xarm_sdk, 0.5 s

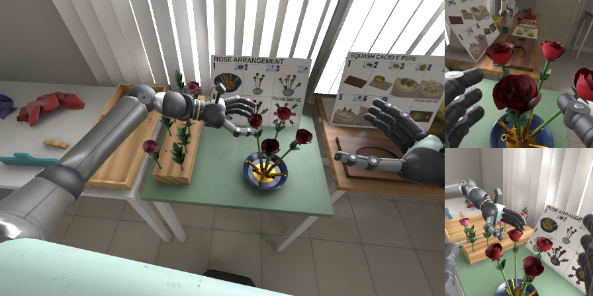R 461 -218 407, 54 84 -7, 84 -52 14, 126, tips 0 -75 145, 23 74 147, 0 74 147, -23 74 147. L 587 13 277, 19 -94 -27, -98 -21 3, 80, tips 0 51 145, 23 -45 146, 0 -47 147, -23 -45 146. Base. Camera 127 12 739, 59 11 -80, 18 -98 0
right.set_servo_cartesian([461.3, -217.7, 407.4, 116.9, -81.0, 120.8])
right.set_gripper_position(850)
right.move_thumb(0.0, -75.3, 145.1)
right.move_index(23.0, 73.6, 146.7)
right.move_middle(0.0, 73.6, 146.7)
right.move_ring(-23.0, 73.6, 146.7)
left.set_servo_cartesian([587.1, 13.3, 276.6, 173.3, -74.4, -71.4])
left.set_gripper_position(539)
left.move_thumb(0.0, 50.6, 145.1)
left.move_index(23.0, -44.8, 146.2)
left.move_middle(0.0, -47.1, 146.8)
left.move_ring(-23.0, -45.2, 146.3)
base.move(0.0, 0.0, 0.0)

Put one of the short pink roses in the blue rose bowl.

right.set_servo_cartesian([460.9, -217.0, 407.6, 116.8, -80.9, 121.0])
left.set_servo_cartesian([565.0, 94.9, 287.9, 179.2, -71.4, -70.6])
left.set_gripper_position(502)
left.move_thumb(0.0, 47.0, 145.1)
left.move_index(23.0, -45.2, 146.2)
left.move_middle(0.0, -45.4, 146.8)
left.move_ring(-23.0, -45.0, 146.3)
